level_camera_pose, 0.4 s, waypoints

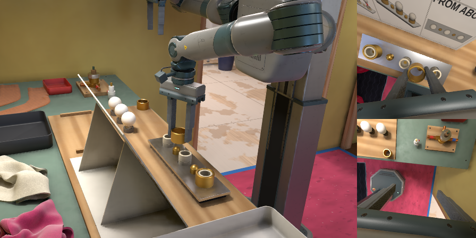R -94 264 1657, 0 100 0, -39 0 92, 128. L 24 462 978, 0 100 1, -80 -1 59, 50. Base. Camera 567, 2 39 92, 100 -4 0
R477566664500600500461500592128 L506615494500600501420499559050 B500500500

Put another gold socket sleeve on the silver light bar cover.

L511618485500600500417500556043
